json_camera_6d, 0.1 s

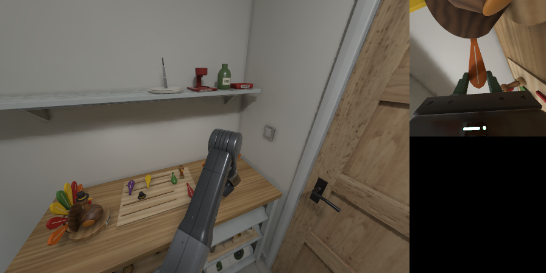R 14 199 935, -44 -38 82, -37 90 22, 41. Base. Camera 1569, 0 -91 -42
{"arm": {"position": [0.014, 0.199, 0.935], "rotation": [0.821, 0.202, 0.534, -0.367, 0.903, 0.223], "gripper": 0.041}, "base": [0.000, 0.000, 0.000]}

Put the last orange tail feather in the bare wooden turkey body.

{"arm": {"position": [0.015, 0.200, 0.937], "rotation": [0.820, 0.203, 0.536, -0.368, 0.903, 0.221], "gripper": 0.055}, "base": [0.000, 0.000, 0.000]}
